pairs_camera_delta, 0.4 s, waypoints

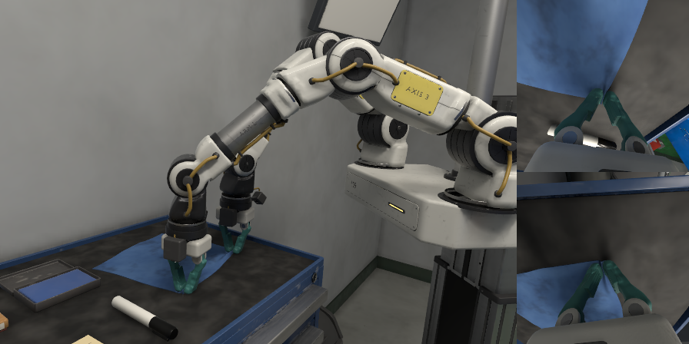R -54 165 815, -6 98 19, 92 13 -36, 2. L -126 195 641, -6 98 19, 93 12 -36, 2. Camera 334, 5 -98 -19

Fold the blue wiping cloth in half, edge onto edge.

R: position x=+1 y=-20 z=-4 rotation rx=+0.0 ry=+0.0 rz=-0.3 grip=+1 | L: position x=+2 y=-19 z=-5 rotation rx=+0.2 ry=-0.2 rz=+0.8 grip=+1
